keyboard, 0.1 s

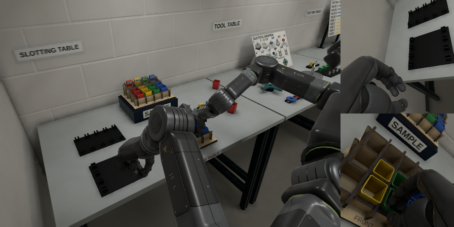R 109 558 746, 0 100 0, -52 0 85, 10, tips 15 34 125, 24 59 126, 6 59 125, -10 40 63, -22 39 57. L -84 432 406, 0 100 0, 87 0 -49, 10, tips 15 -34 125, 24 -59 125, 6 -59 126, -10 -40 66, -21 -39 60. Base. Camera 634, -1 53 85, 100 1 0

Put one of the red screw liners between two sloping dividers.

R> d8 r10 w9 x1 L> x1
